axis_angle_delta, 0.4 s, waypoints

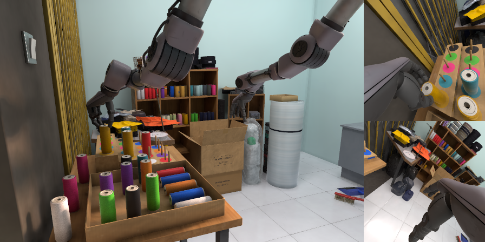R 625 -129 184, 0 0 -100, 100 0 0, 96, tips 15 -12 123, 26 105 124, 5 106 125, -16 106 122, -40 102 103. L 537 515 227, 4 -2 -100, -69 -72 -1, 38, tips 15 -19 124, 23 -73 125, 5 -73 125, -12 -42 56, -28 -40 51. Base. Camera -416 502 420, 93 -30 -20, -31 -95 -2

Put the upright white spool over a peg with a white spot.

right position: 0.0 0.0 0.0
left position: -4.0 1.5 2.1; rotation: -0.01 0.05 1.00 9.0; gripper: 7.1; thumb: 0.0 1.7 0.0; index: 0.2 -1.7 0.0; middle: 0.0 -1.8 0.0; ring: 0.0 0.2 0.9; little: 0.1 0.2 0.7
base: 0.0 0.0 0.0
